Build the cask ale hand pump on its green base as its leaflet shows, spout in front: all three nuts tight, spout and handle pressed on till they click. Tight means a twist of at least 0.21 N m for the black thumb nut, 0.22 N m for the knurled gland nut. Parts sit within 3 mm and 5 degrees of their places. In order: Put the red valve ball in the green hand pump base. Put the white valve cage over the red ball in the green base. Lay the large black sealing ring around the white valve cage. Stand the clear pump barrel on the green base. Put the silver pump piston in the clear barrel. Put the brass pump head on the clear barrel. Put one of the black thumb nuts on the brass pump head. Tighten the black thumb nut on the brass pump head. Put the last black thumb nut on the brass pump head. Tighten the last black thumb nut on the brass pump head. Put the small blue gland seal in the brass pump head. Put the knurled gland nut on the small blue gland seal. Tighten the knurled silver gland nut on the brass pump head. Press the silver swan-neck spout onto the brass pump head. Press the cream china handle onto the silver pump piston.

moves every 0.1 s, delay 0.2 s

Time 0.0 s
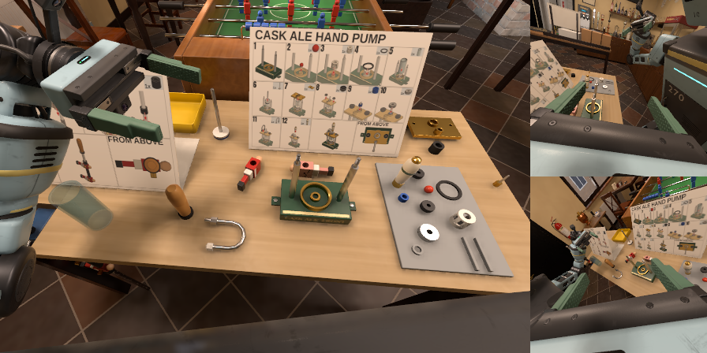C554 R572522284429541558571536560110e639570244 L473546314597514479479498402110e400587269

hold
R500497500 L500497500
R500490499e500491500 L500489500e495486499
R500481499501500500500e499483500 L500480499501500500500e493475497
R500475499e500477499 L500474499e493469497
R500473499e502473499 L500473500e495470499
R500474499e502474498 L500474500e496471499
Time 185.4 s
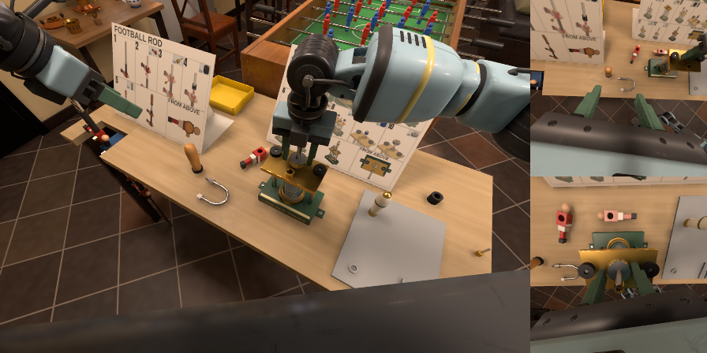C554 R517602337500600500599500487044e589547308 L437566339532587539578500437060e370545264

R500500500500462500500
R500500500500482500500
hold
R500500500
R500500500500500500484
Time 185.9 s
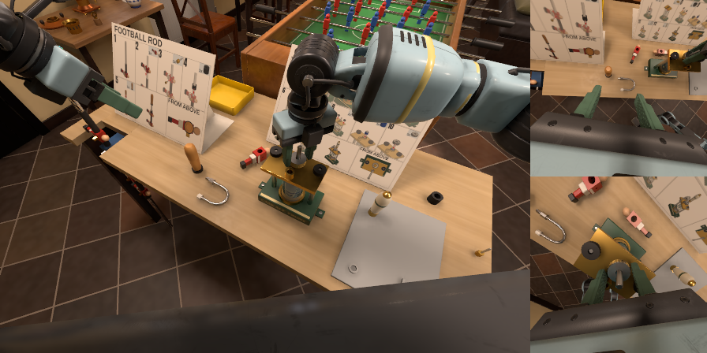C554 R517602337500600500592500539044e589547308 L437566339532587539578500437060e370545264

hold
hold
hold
R499500500500503500500
R499500499500520500500e500497500
R499500499500539500500
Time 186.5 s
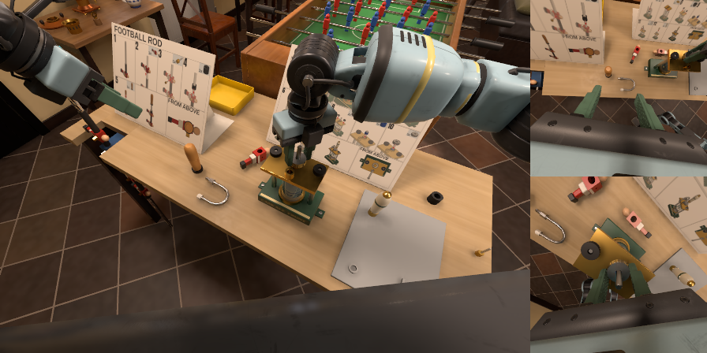C554 R517602337500600500593500538036e589546308 L437566339532587539578500437060e370545264

R500500499500548500500
R500500499500550500500
R499500499500549500500
R499500499500549500500
R499500499500549500500
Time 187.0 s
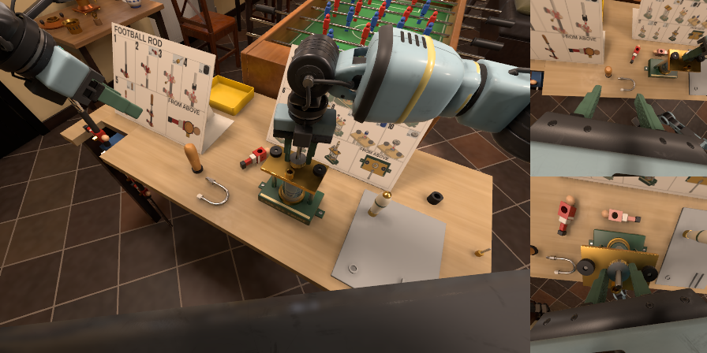C554 R517602337500600500590500457036e589547308 L437566339532587539578500437060e370545264

R499500499500550500500e500500500
R499500499500550500500
R499500499500546500500
R499500499500529500500
hold
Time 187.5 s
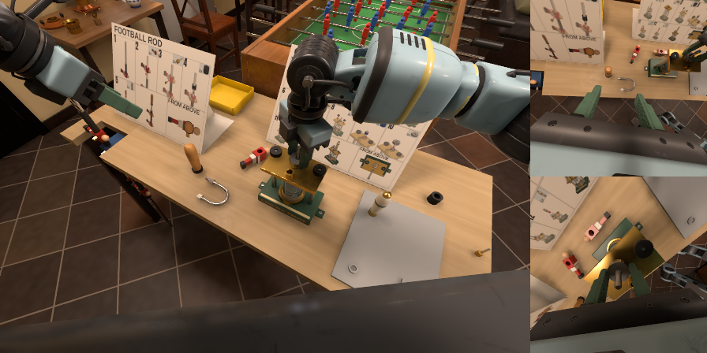C554 R517602337500600500530500405036e589548308 L437566339532587539578500437060e370545264

R499500499500502501500
hold
hold
R499500499500500500514
R499500499500500500508
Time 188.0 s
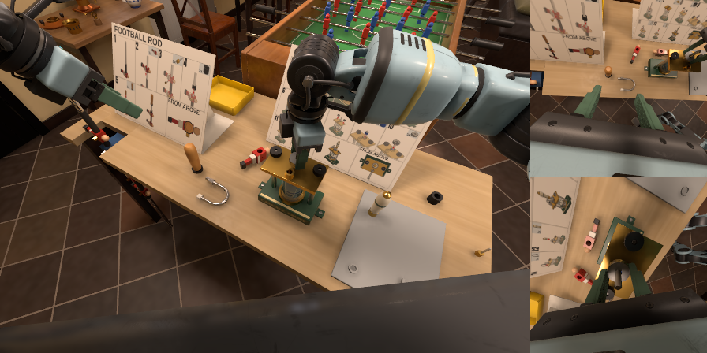C554 R517602337500600500513500401036e589548308 L437566339532587539578500437060e370545264

hold
hold
R501500501500496500500
R501500501500479500500
R501500500500462500500
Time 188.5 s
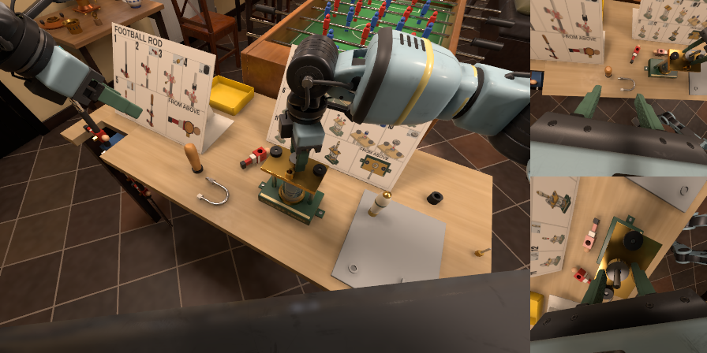C554 R517602337500600500515500401044e589548308 L437566339532587539578500437060e370545264

R500500500500454500500
R500500500500451500500
R500500500500451500500e500495500
R500500499500451500500
R500499500500451500500
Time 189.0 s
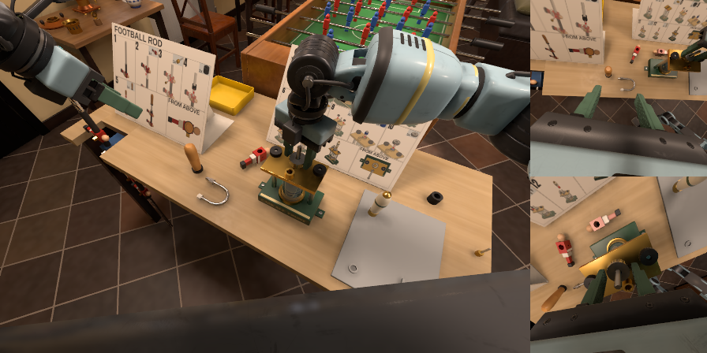C554 R517603337500600500583500444044e589547308 L437566339532587539578500437060e370545264

R500500500500451500500
R500499500500451500500
R500500500500454500500
R500500500500471500500
R500500500500490500500
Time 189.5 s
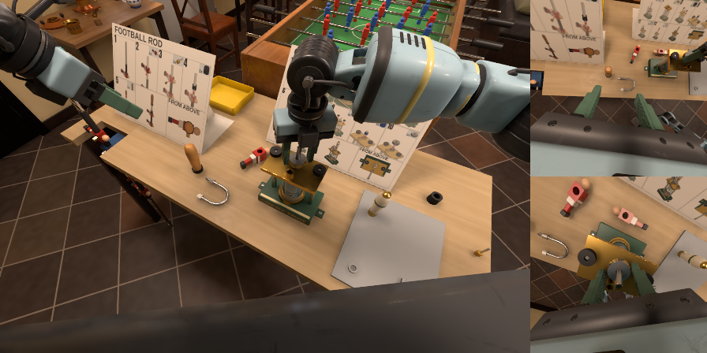C554 R517602337500600500595500531044e589547308 L437566339532587539578500437060e370545264

hold
hold
R500500500500501500483
hold
hold
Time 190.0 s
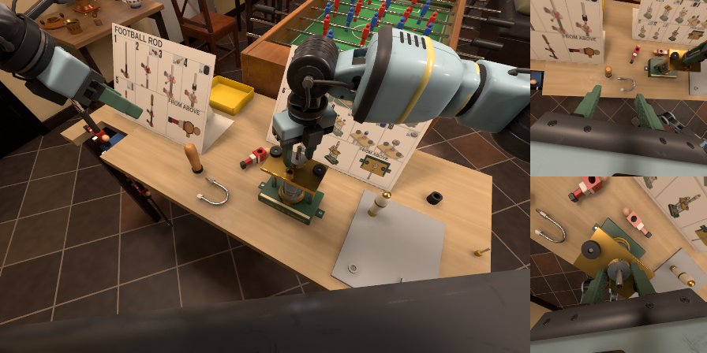C554 R517602337500600500592500539039e589547308 L437566339532587539578500437060e370545264

hold
R499500500500503501500
R499500500500520501500
R500500500500539500500e501499500
R500500500500547500500
R500500500500549500500
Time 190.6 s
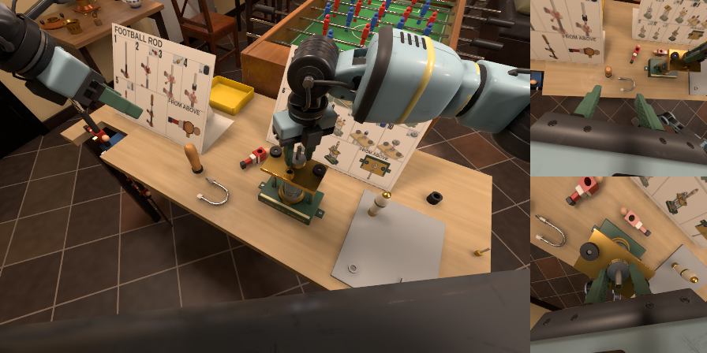C554 R517602337500600500598500519037e589547308 L437566339532587539578500437060e370545264

R500500500500549500500
R500500500500549500500
R500500500500549500500
R500500500500549500500e501499500
R500501500500549500500
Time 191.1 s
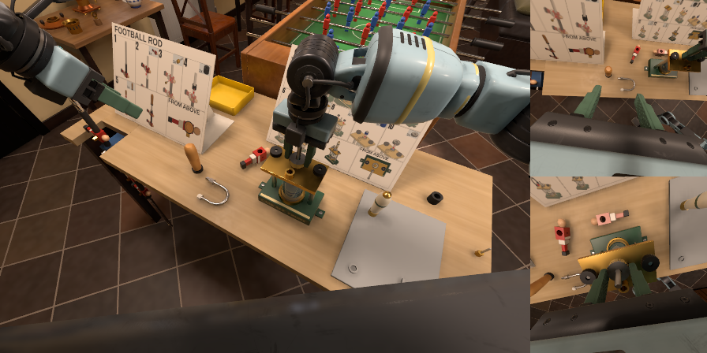C554 R517602337500600500569500427037e589548308 L437566339532587539578500437060e370545264

R500501500500545500500
R501501500500529500500
R501501499500510500515
R501501499500502500507
hold
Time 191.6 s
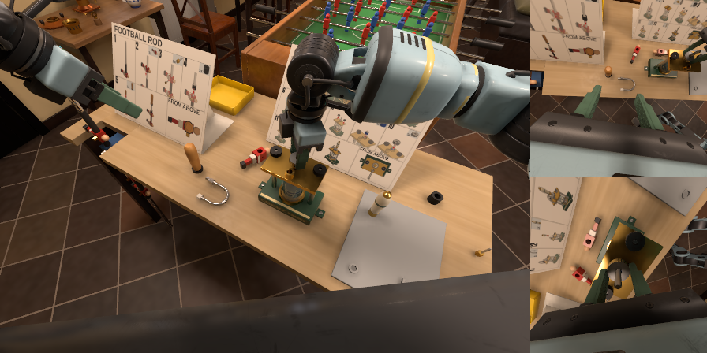C554 R517602337500600500514500401038e589548308 L437566339532587539578500437060e371545264

hold
R499500500500496500500
R499500500500479500500
R500500500500461500500
R500500500500453500500
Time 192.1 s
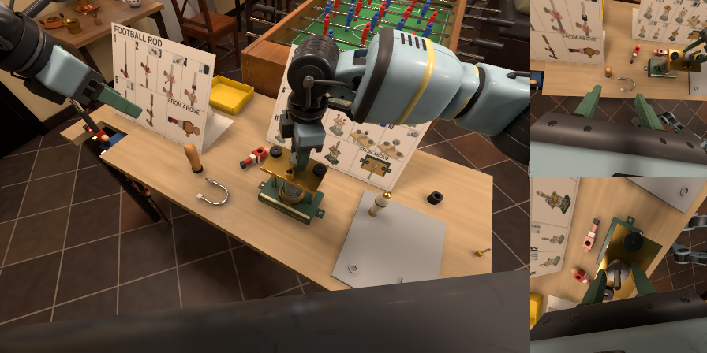C554 R517602337500600500519500402044e589548308 L437566339532587539578500437060e370545264

R500500500500452500500
R500499500500451500500
R500499500500450501500e501495500
R500500500500451501500
R500500501500451500500
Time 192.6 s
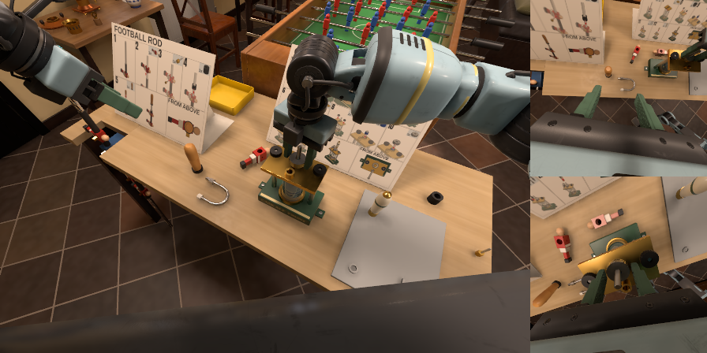C554 R517602337500600500588499452044e589547308 L437566339532587539578500437060e370545264

R500501500500451500500
R500500500500455500500
R500500500500471500500
R500500500
hold
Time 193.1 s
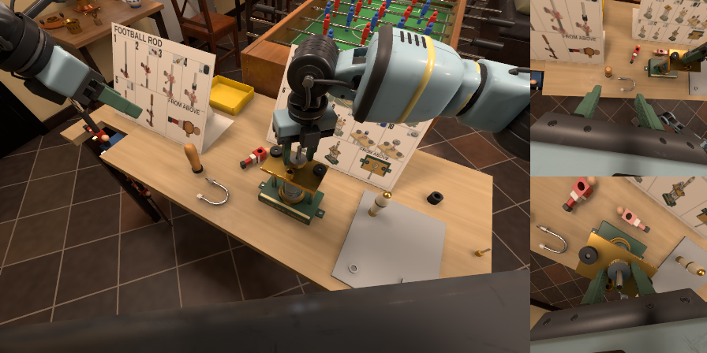C554 R517602337500600500593500536044e589546308 L437566339532587539578500437060e370545264

hold
R500500500500500500484
hold
hold
hold
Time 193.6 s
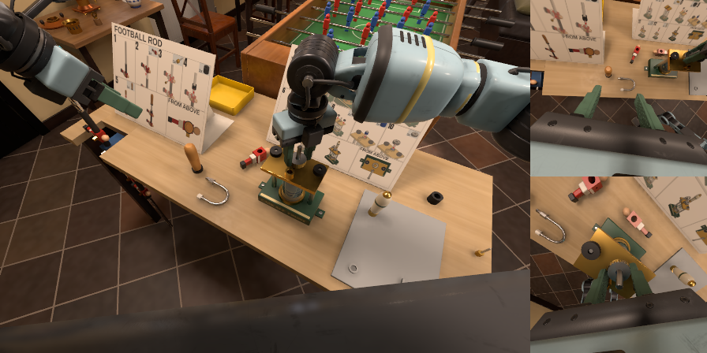C554 R517602337500600500592500539037e589546308 L437566339532587539578500437060e370545264

R500500499500511500500
R500500499500530500500
R500500499500544500500e500499500
R499500499500549500500
R500500499500550500500
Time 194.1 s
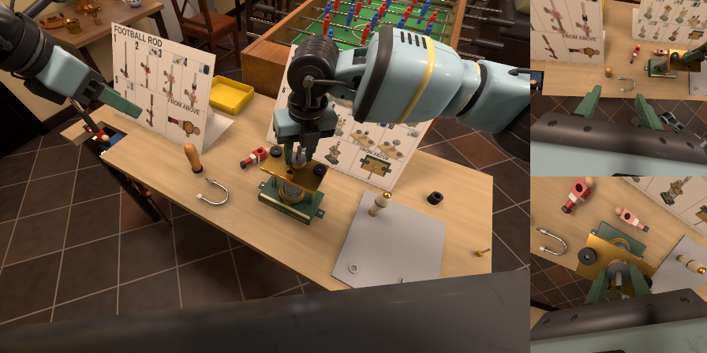C554 R517602337500600500600500503036e589546308 L437566339532587539578500437060e370545264

R500499499500550500500
R500499500500550500500
R500500500500549500500
R500500500500549500500e500500500
R500500500500550500500
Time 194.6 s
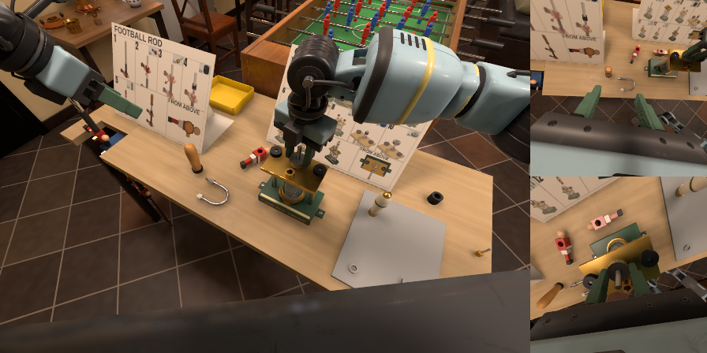C554 R517602337500600500555500416036e589548308 L437566339532587539578500437060e370545264

R500500499500538500500
R500499499500519500500
hold
hold
R500499499500500500515
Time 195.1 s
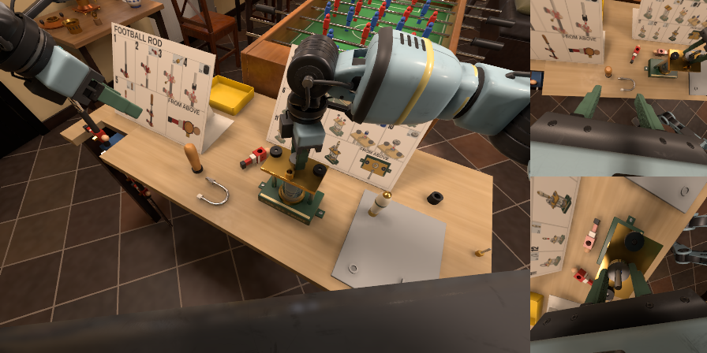C554 R517602337500600500513500401036e589548308 L437566339532587539578500437060e370545264

R500499499500500500508
hold
hold
R500501501500496500500
R500501501500479500500
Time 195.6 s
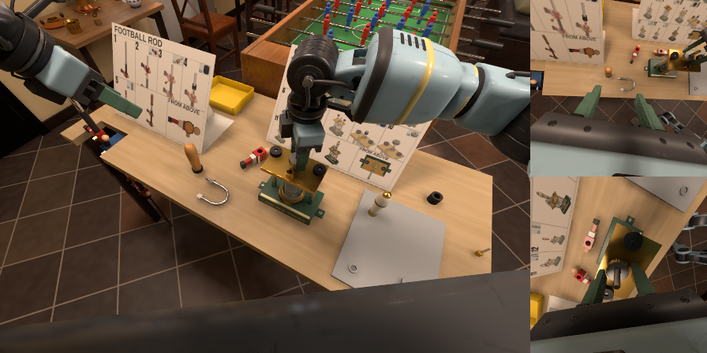C554 R517602337500600500514500401044e589548308 L437566339532587539578500437060e370545264

R500500500500461500500
R500499500500452500500
R500500500500451500500
R500500500500451500500e501496500
R500500500500451500500
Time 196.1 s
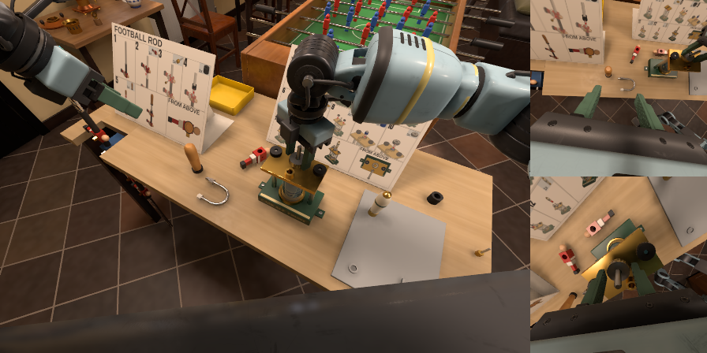C554 R517602337500600500571500430044e589548308 L437566339532587539578500437060e370545264

R500499500500451500500
R500500500500451500500
R500500500500450500500
R500500500500454500500
R500500499500471500500
